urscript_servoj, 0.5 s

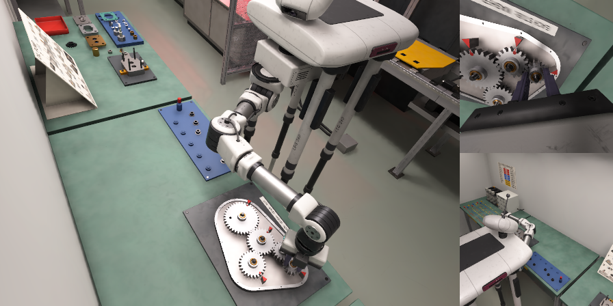R joints -26 101 -91 76 -79 92 69, 502 544 48, 0 0 -100, -55 84 0, 28. Torso joints 575. Base. Camera 922 681 832, -45 -53 -72, -84 53 13
servoj([-0.4468, 1.7566, -1.5826, 1.3312, -1.3841, 1.6001, 1.1981])
rq_move(190)
set_torso([0.575])
set_base([0.000, 0.000, 0.0000])

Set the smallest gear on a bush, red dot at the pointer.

servoj([-0.4472, 1.7587, -1.5813, 1.3299, -1.3823, 1.6024, 1.1976])
rq_move(155)
